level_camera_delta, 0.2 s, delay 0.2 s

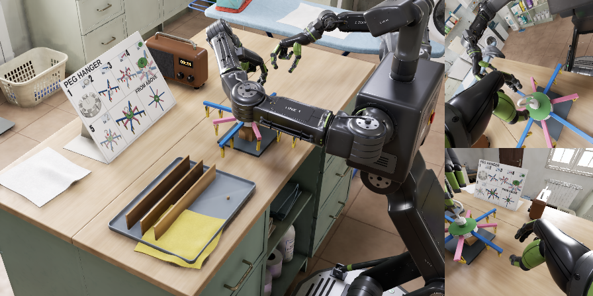R 218 991 1802, -26 86 -44, -93 -9 36, 38, tips 15 20 124, 24 73 125, 7 74 125, -9 40 66, -21 39 60. L 93 943 1605, 0 100 0, -90 0 -43, 52, tips 15 -13 124, 24 -81 125, 6 -81 125, -10 -40 66, -21 -39 60. Base. Camera 1162, 0 60 80, 100 0 0

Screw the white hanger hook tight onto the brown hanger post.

R500500499500500500501t500500500i500500500m500500500r500500500l500500499 L499501499500421501501t500500500i500500500m500500500r500500500l500500499 B500500500
